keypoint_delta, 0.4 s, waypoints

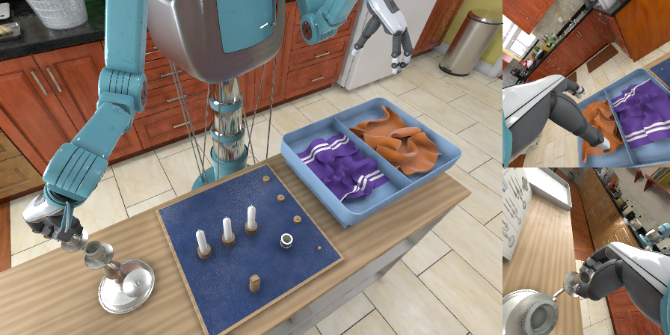R -371 526 273, -1 100 -1, -99 -1 10, 26, tips 15 27 124, 23 67 125, 6 68 125. L 317 341 659, 0 100 0, -70 0 72, 96, tips 15 12 123, 21 -106 124, 4 -106 125. Base. Camera 713, 1 75 66, 100 -2 0

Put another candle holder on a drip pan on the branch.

R499500501495500549506500456t500493500i500507500m500505500 L500500500 B500500500
